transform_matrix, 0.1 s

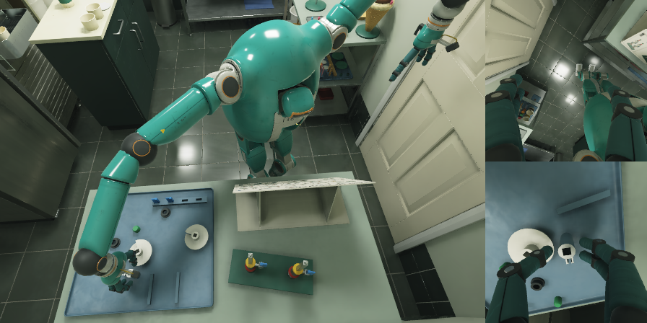R 275 -784 62, 0 0 -100, 69 -72 0, 40, tips 0 -29 146, 12 28 147, -12 28 146. L 300 321 360, 0 0 -100, 0 -100 0, 126, tips 0 75 145, 12 -74 147, -12 -74 147. Base. Camera 584 -516 939, -44 26 -86, 55 83 -3
right matrix: 0.719 0.695 0.002 0.275 0.695 -0.719 0.002 -0.784 0.003 0.000 -1.000 0.062; gripper: 0.040; thumb: 0.000 -0.029 0.146; index: 0.012 0.028 0.147; middle: -0.012 0.028 0.146
left matrix: 1.000 -0.003 0.003 0.300 -0.003 -1.000 -0.001 0.321 0.003 0.001 -1.000 0.360; gripper: 0.126; thumb: 0.000 0.075 0.145; index: 0.012 -0.074 0.147; middle: -0.012 -0.074 0.147
base: 0.000 0.000 0.000

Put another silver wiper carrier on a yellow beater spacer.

right matrix: 0.720 0.694 0.002 0.275 0.694 -0.720 0.001 -0.784 0.002 0.001 -1.000 0.058; thumb: 0.000 -0.030 0.146; middle: -0.012 0.029 0.146
